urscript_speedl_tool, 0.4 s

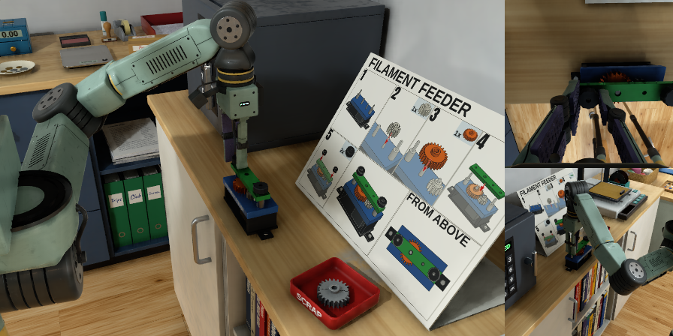R -28 446 823, 1 100 -1, 35 -1 -94, 23. Base. Camera 1405, 0 50 87, 100 0 0

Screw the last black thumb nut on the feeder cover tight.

speedl(in_tool([0.000, 0.000, 0.000, 0.00, 0.00, 0.01]), a=5)
rq_move(175)
set_base([0.000, 0.000, 0.000])
